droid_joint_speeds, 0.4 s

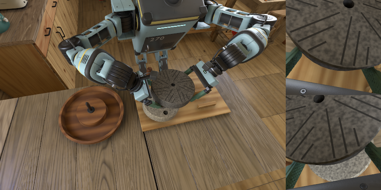R joints 118 56 -75 96 121 -77 133, 534 -211 139, 2 64 -77, 100 -5 -1, 110. L joints 131 21 -94 87 -60 55 -29, 538 -60 138, 0 -65 -76, -100 -1 0, 110. Torso joints 384. Base. Camera 831 -359 634, -52 17 -84, 26 96 3

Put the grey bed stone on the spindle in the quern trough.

[0.00, 0.00, 0.00, -0.01, 0.00, 0.00, -0.01, 0.00, 0.00, -0.01, 0.00, -0.01, 0.00, 0.00, 0.00, 0.00, 0.000, -0.002, -0.007, 0.000]
